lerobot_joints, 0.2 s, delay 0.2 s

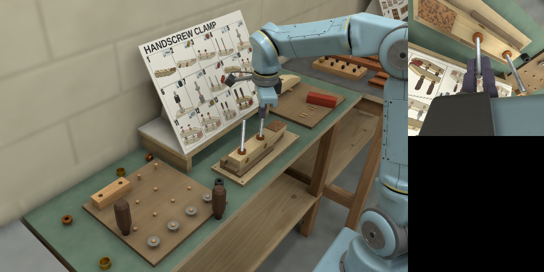R joints 27 8 24 103 -27 83 111, 465 -46 143, 0 0 -100, -67 74 0, 9. Torso joints 300. Base. Camera 15 722 665, 53 -62 -57, -76 -65 0
{"j1.pos": 27.4, "j2.pos": 7.9, "j3.pos": 23.7, "j4.pos": 102.5, "j5.pos": -27.5, "j6.pos": 83.4, "j7.pos": 110.9, "grip.pos": 12, "t1.pos": 300.4, "forward.pos": 0.0, "left.pos": 0.0, "turn_left.pos": 0.0}

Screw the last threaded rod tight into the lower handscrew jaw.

{"j1.pos": 25.5, "j2.pos": 7.5, "j3.pos": 21.1, "j4.pos": 102.7, "j5.pos": -26.8, "j6.pos": 83.7, "j7.pos": 131.1, "grip.pos": 0, "t1.pos": 300.6, "forward.pos": 0.0, "left.pos": 0.1, "turn_left.pos": 0.0}
